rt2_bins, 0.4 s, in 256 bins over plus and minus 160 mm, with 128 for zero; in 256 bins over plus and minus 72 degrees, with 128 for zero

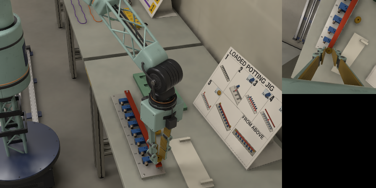R 548 -883 930, 0 0 -100, 95 32 0, 29. Base. Camera 179 -1823 1957, 24 76 -60, 96 -29 2

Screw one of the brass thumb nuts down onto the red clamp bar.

0 128 128 123 128 128 120 234 128 128 128
